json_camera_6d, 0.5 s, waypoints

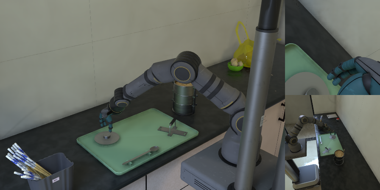R -156 138 1473, -2 89 46, -59 -38 71, 44, tips 13 11 105, 20 68 106, 5 68 105. Base. Camera 819, -1 -90 -43
{"arm": {"position": [-0.156, 0.138, 1.473], "rotation": [-0.808, 0.254, -0.531, -0.589, -0.382, 0.713], "gripper": 0.044, "thumb": [0.013, 0.011, 0.105], "index": [0.020, 0.068, 0.106], "middle": [0.005, 0.068, 0.105]}, "base": [0.000, 0.000, 0.000]}

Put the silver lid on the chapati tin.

{"arm": {"position": [-0.157, 0.148, 1.475], "rotation": [-0.808, 0.256, -0.531, -0.589, -0.388, 0.709], "gripper": 0.050, "thumb": [0.013, 0.008, 0.105], "index": [0.020, 0.070, 0.106], "middle": [0.005, 0.071, 0.105]}, "base": [0.000, 0.000, 0.000]}
